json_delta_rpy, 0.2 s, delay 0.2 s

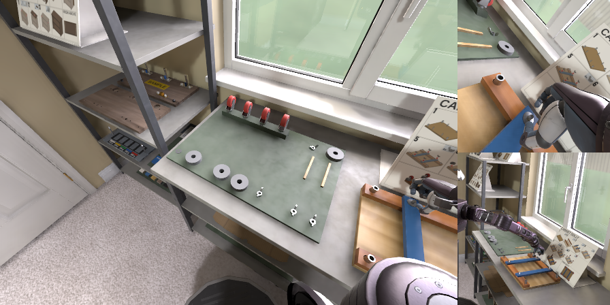R 222 -600 62, 0 0 -100, 87 -49 0, 19, tips 14 18 90, 14 61 92, 5 37 62, -8 34 55, -18 32 50. Base. Head -15 49. Camera 125 -24 553, 64 -17 -75, -26 -97 0

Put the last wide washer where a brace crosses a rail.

{"arm": {"position": {"x": 25.8, "y": 39.5, "z": 3.7}, "rotation": {"roll": -0.1, "pitch": 0.0, "yaw": 2.5}, "grip": 0.28}}
